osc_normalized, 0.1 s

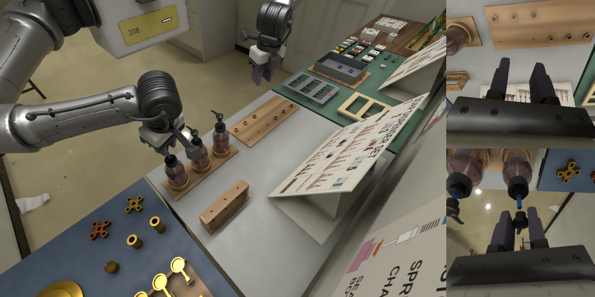R 431 -217 207, -25 -7 -97, 26 -97 0, 22. L 434 164 231, -8 -1 -100, 26 96 -3, 32. Base. Camera 789 -329 608, -47 41 -78, 69 73 -3

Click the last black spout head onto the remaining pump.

[0.005, 0.005, -0.009, -0.003, 0.009, 0.015, 1.00, 0.000, 0.000, 0.000, 0.000, 0.000, 0.000, 0.32, 0.000, 0.000, 0.000]
